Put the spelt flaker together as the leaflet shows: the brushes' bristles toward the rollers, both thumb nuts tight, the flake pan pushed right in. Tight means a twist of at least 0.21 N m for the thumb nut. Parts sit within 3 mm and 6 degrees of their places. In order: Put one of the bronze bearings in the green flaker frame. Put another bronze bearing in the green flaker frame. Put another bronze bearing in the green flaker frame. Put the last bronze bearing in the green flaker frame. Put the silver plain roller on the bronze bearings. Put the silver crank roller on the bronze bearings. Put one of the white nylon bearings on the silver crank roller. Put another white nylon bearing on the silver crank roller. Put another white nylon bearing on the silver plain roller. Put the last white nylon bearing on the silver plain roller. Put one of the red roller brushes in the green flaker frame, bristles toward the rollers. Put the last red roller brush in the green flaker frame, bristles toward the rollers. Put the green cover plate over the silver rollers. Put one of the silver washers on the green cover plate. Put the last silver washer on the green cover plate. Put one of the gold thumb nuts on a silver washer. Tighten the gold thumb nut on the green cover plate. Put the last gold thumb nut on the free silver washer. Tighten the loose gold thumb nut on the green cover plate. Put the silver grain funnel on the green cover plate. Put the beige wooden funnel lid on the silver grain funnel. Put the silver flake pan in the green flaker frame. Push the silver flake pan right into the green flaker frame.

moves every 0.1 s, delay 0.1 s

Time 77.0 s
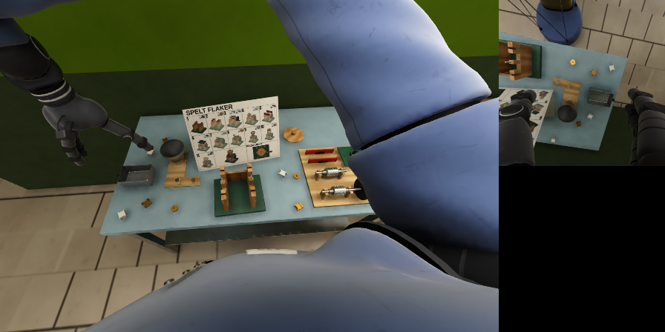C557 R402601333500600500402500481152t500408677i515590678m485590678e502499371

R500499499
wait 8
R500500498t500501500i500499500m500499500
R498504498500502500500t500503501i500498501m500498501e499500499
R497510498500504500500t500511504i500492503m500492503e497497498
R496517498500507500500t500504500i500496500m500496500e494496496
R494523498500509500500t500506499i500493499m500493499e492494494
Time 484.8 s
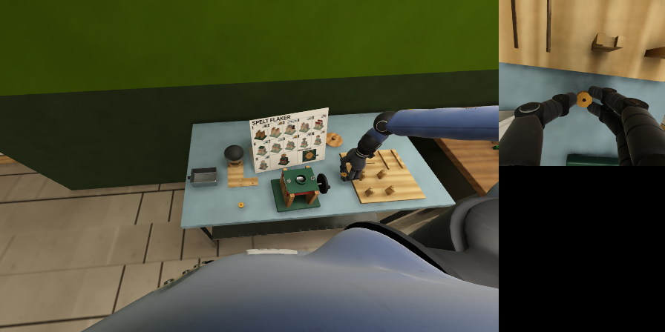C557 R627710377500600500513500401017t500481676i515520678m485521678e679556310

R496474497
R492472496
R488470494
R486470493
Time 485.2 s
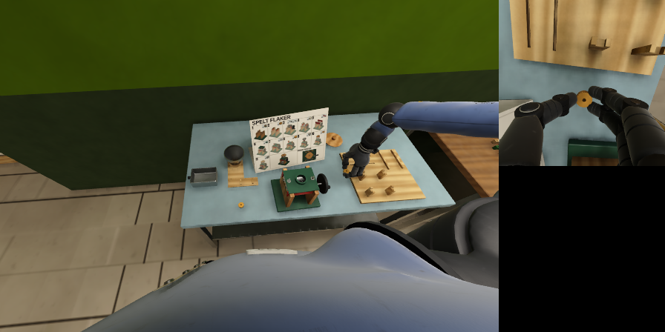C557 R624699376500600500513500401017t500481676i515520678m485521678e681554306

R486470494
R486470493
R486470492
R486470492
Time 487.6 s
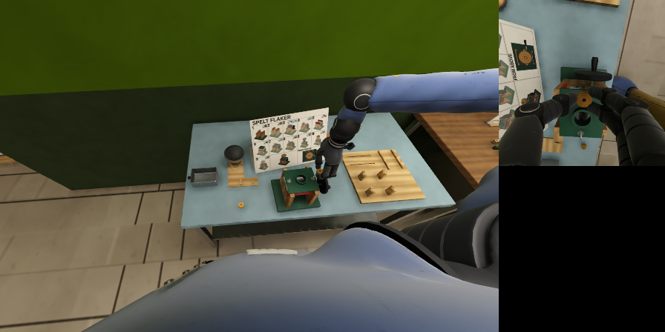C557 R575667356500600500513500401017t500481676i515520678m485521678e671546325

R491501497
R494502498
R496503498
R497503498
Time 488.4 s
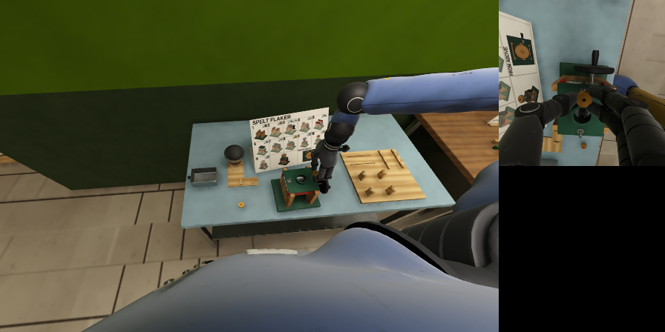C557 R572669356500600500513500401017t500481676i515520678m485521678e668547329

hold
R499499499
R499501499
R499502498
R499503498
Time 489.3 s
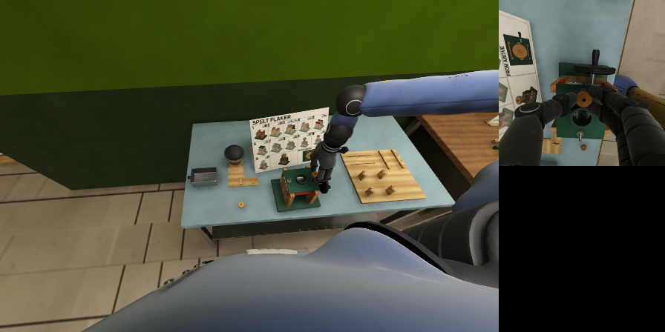C557 R571672355500600500513500401017t500481676i515520678m485521678e668548330

R499501499
hold
R499500499
R499501499
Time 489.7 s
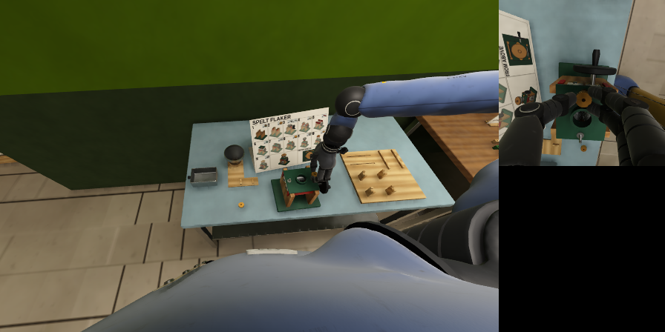C557 R572672356500600500513500401017t500480677i515519677m485520677e668549330

R499498499
R499498499
hold
hold
hold
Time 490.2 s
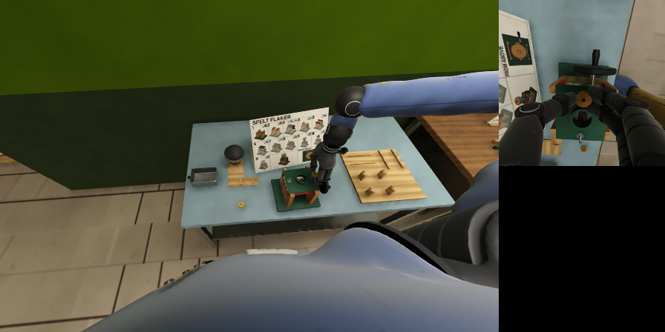C557 R572673356500600500513500401017t500480677i515519677m485520677e668549330

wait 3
R499499498
hold
hold
R499500499500504500500
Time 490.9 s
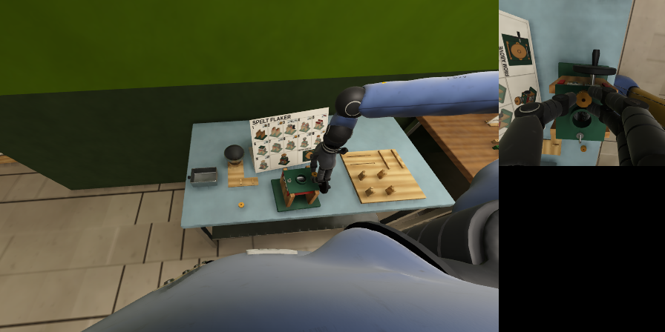C557 R572673355500600500513500401017t500480677i515519677m485520677e668549330

R499500499500510500500
R499500499501517500500
R499500499501523500500
R499500498500528500500
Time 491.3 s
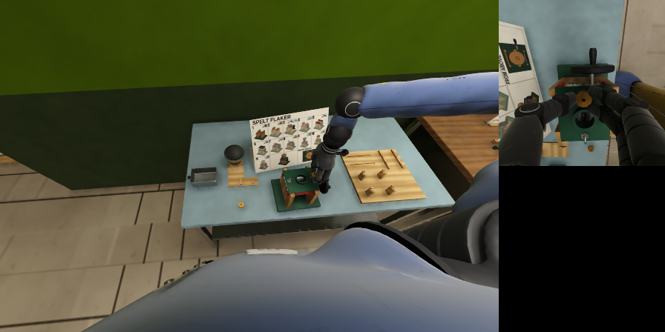C557 R572673355500600500499500400017t500480677i515519677m485520677e668549330

R500500498500531500500
R500500499500533500500t500509497i500495499m500495499
R499499499500533500500
R499499498500533500500
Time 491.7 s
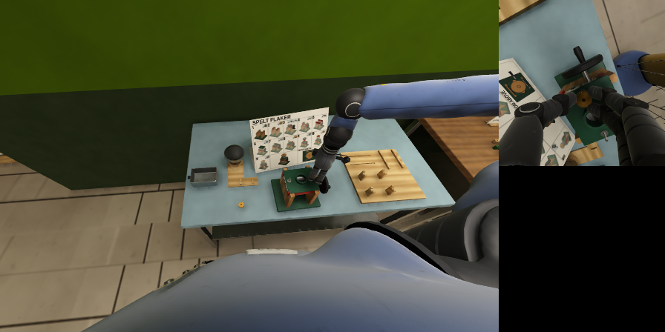C557 R572674355500600500455500411017t500480677i515519677m485520677e668551329

R499500498500533500500
R499500498500533500500
R499500498500533500500
R499499498501533500500
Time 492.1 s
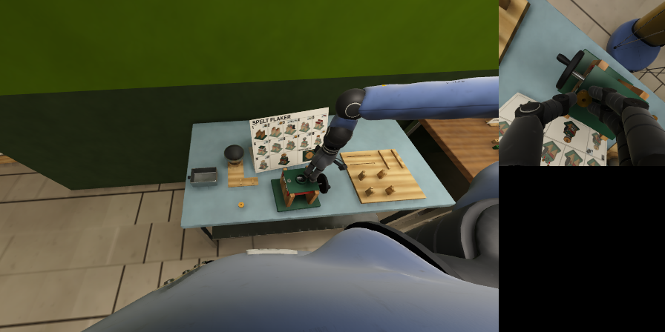C557 R572674355500600500418500443017t500481677i515520678m485520678e669552328

R499499498501533500500
R498500498500533500500
R498500499500533500500
R498499499500533500500
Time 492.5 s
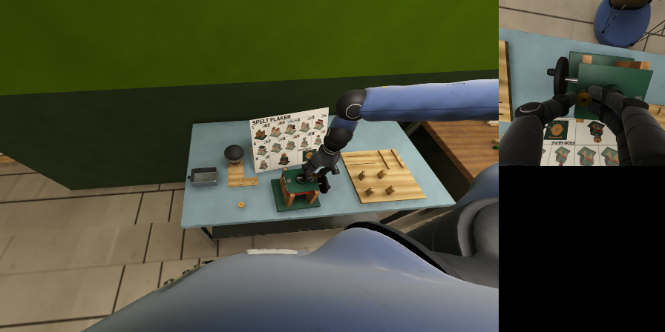C557 R572675355500600500401500490017t500481677i515520678m485520678e669554328

R498499499500533500500
R498500499500533500500
R498499499501533500500
R498499499501533500500
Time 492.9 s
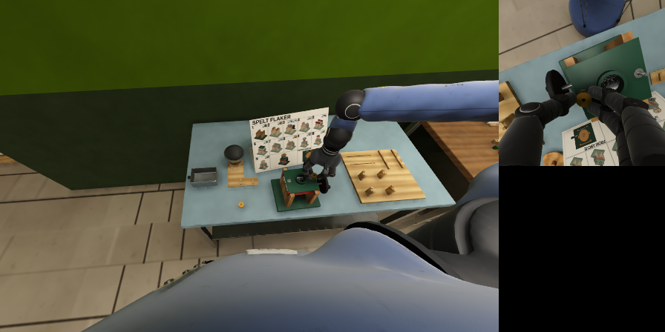C557 R572675354500600500408500539017t500480677i515520678m485520678e669555328

R498499499500533500500
R498500499500533500500
R498499499501533500500
R498499500501532500500
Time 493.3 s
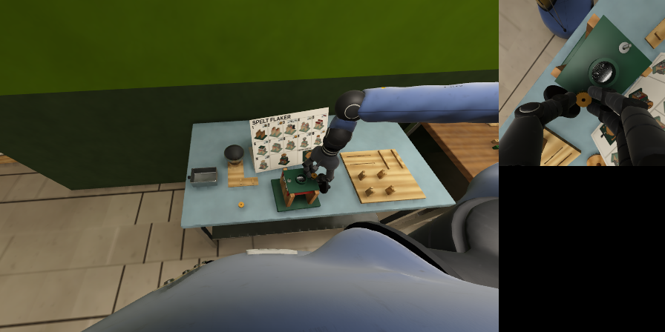C557 R572675354500600500438501578017t500480677i515519678m485520678e669556327

R498499500500528500500
R498499500500522500500
R498500500501513500500
R498499500501505500500
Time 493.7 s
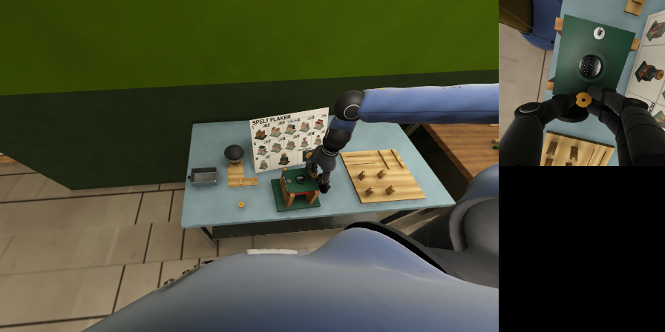C557 R572675354501600499475501597017t500480677i515519678m485519678e669557327

hold
hold
hold
R499499500
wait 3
R499500499
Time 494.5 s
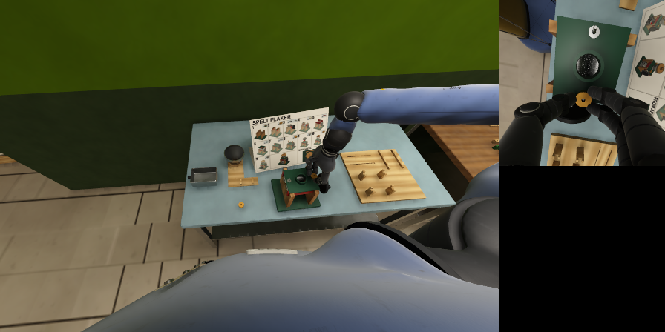C557 R572676354501600500479500598017t500480677i515519678m485519677e669557327

hold
R499499500
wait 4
R499500499t500507497i500497499m500497499
R499499498t500502500i500499500m500499500
R499497498t500499500i500501500m500501500
R499494499t500497500i500502500m500502500
R499491498t500496500i500503500m500503500
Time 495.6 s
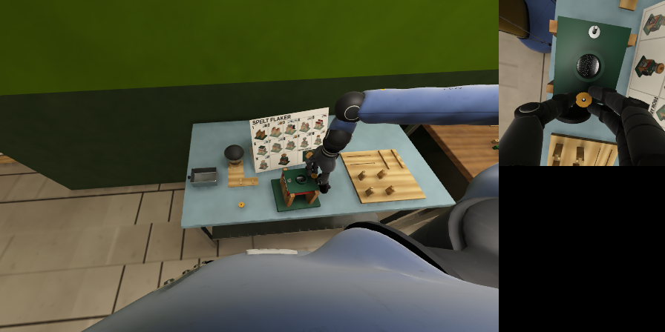C557 R572675354500600500479500598019t500479677i515520678m485520678e669557327

R499489498500498500500i500503500m500503500
R499490498500492500500t500497500i500502500m500502500
R500493499500484500500t500506499i500496500m500496500
R500496499500473500500
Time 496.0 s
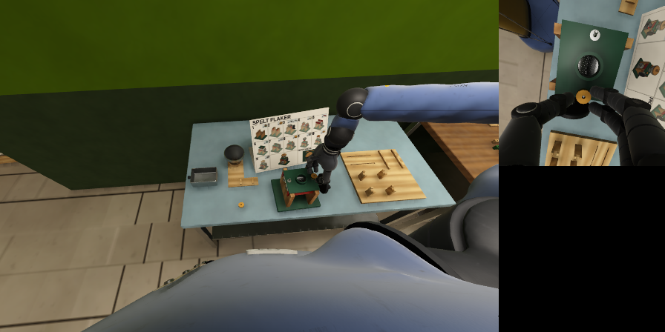C557 R572672354500600500474500597026t500475677i515523678m485523678e670556326

R500498499500465500500i500495500
R500499500500458499500t500504500i500495500m500495500e502498498
R500499500500454499500t500501500i500499500m500499500e501496499
R499498500500452500500t500501500i500498500m500498500e502497497
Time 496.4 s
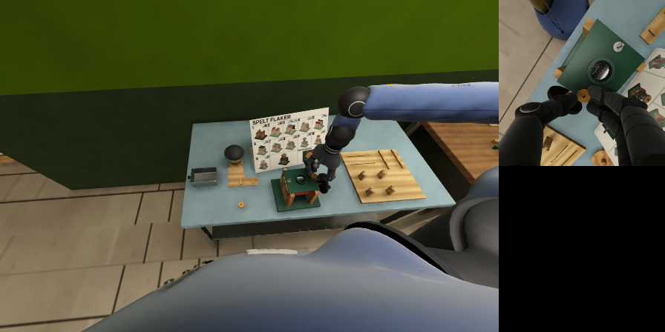C557 R572671354500600500431500573014t500482676i515518678m485519678e670556326

R499498500500451500500t500502500i500498500e503498496
R500498500500451500500t500501500i500498500
R500498500500452500500t500502499i500498499m500498499
R499500499500452499500t500499500i500499500m500499500
